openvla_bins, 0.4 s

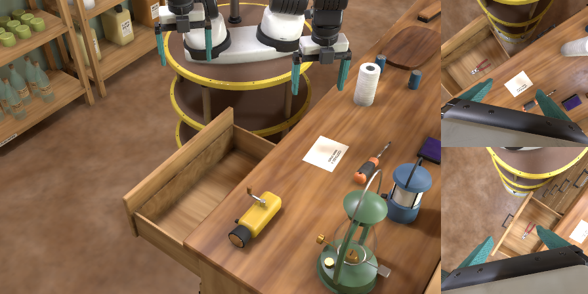R -93 -239 1254, 3 72 69, 99 -11 7, 110. L 255 -158 1230, 3 72 70, 99 -9 5, 110. Camera 1144, -3 -72 -69

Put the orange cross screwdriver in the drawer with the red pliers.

128 128 128 128 128 128 255 161 152 110 128 156 154 215
